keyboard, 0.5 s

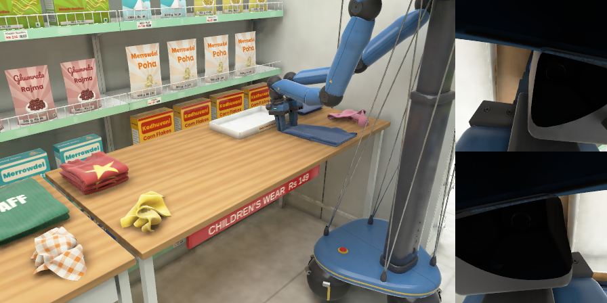R 329 637 1822, 9 98 -18, -69 19 70, 4. L 258 637 1759, 17 98 -10, 68 -19 -70, 11. Base. Camera 1454, -1 40 92, 100 1 0

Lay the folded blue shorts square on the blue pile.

R> d3 r27 s2 i4 j4 x4 L> d3 r26 s2 i4 j5 x6
